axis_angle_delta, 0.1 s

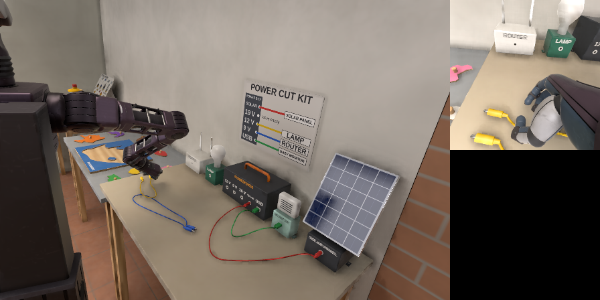R 425 -368 43, 52 7 -85, -3 -99 -10, 12, tips 15 22 91, 14 56 92, 5 37 62, -8 33 55, -18 33 50. Base. Camera -705 -284 639, 86 -34 -37, -34 -94 8

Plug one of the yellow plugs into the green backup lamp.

position: 0.6 0.5 -0.2; rotation: -0.28 0.18 0.94 1.9; gripper: 1.2; thumb: 0.0 0.0 0.0; middle: 0.0 0.0 0.0; ring: 0.0 0.0 -0.1; little: 0.0 0.0 0.0
base: 0.0 0.0 0.0
